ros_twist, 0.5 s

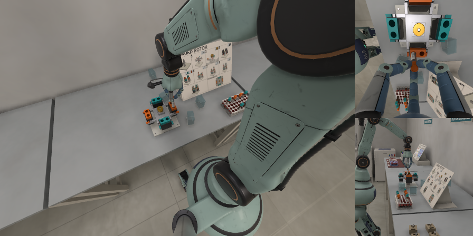R 384 44 209, 0 0 -100, 85 -52 0, 10, tips 0 -13 146, 13 7 146, -11 6 146. Base. Camera 32 182 665, 45 -21 -87, -42 -91 0

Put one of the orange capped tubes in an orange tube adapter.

twist: {linear: {x: 0.000, y: -0.001, z: -0.025}, angular: {x: -0.01, y: -0.01, z: 0.00}}
gripper: {position: 0.000}
thumb: {thumb_x: 0.000, thumb_y: 0.000, thumb_z: 0.000}
index: {index_x: 0.000, index_y: 0.000, index_z: 0.000}
middle: {middle_x: 0.000, middle_y: 0.000, middle_z: 0.000}
cmd_vel: {linear: {x: 0.000, y: 0.000}, angular: {z: 0.000}}
